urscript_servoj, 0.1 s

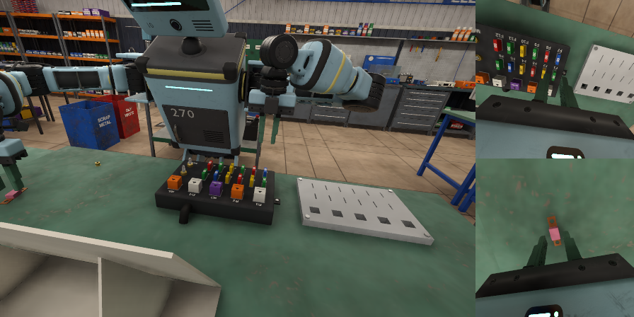R joints 117 55 -91 92 -91 88 -160, 547 -350 35, 0 0 -100, -29 96 0, 32. L joints 126 68 -73 132 -72 106 -113, 360 291 171, 0 0 -100, 0 100 0, 21. Torso joints 380. Base. Camera 905 290 371, -89 -12 -44, -16 98 6
servoj([2.0451, 0.9670, -1.5805, 1.6049, -1.5898, 1.5384, -2.7987]) # right
rq_move(180) # right
servoj([2.1929, 1.1856, -1.2680, 2.3009, -1.2517, 1.8440, -1.9776]) # left
rq_move(207) # left
set_torso([0.380])
set_base([0.000, 0.000, 0.0000])

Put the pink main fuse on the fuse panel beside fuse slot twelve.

servoj([2.0235, 0.9685, -1.5855, 1.6123, -1.6032, 1.5168, -2.7927]) # right
rq_move(208) # left
